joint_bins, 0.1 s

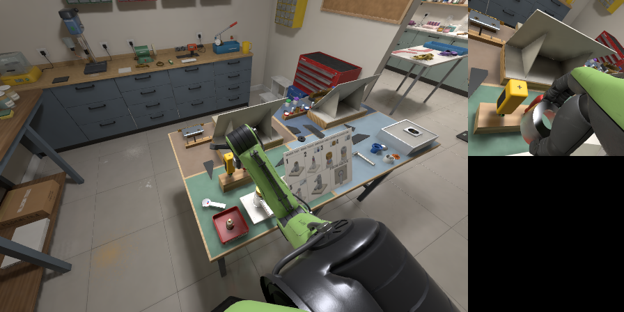R joints 19 24 119 -109 38, 501 -323 294, -1 -2 -100, 76 -65 0, 48, tips 15 16 124, 25 78 125, 6 79 125, -10 42 56. Torso joints 888. Base. Head -33 46. Camera 118 -45 805, 58 -38 -72, -55 -84 0

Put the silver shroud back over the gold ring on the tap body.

118 135 131 128 144 88 129 128 127 128 128 128 128 128 128 128 129 128 128 128 128 128 128 128
